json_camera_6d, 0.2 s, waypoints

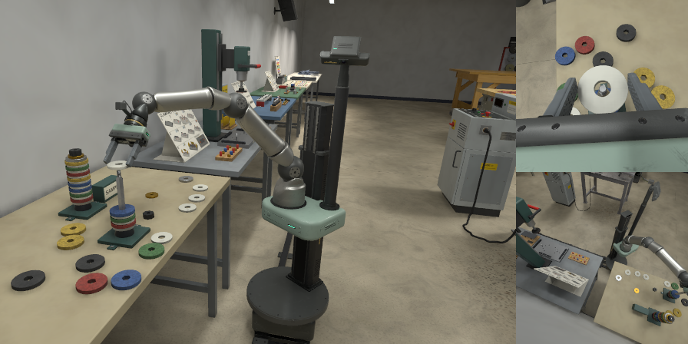R -425 -33 1090, -21 87 -44, -97 -12 23, 67. Base. Camera 601, 3 -94 -33
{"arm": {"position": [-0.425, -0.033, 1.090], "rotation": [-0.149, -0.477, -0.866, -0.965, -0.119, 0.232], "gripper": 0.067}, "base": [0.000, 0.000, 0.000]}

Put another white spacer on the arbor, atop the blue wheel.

{"arm": {"position": [-0.426, -0.026, 1.087], "rotation": [-0.149, -0.478, -0.866, -0.965, -0.120, 0.232], "gripper": 0.057}, "base": [0.000, 0.000, 0.000]}
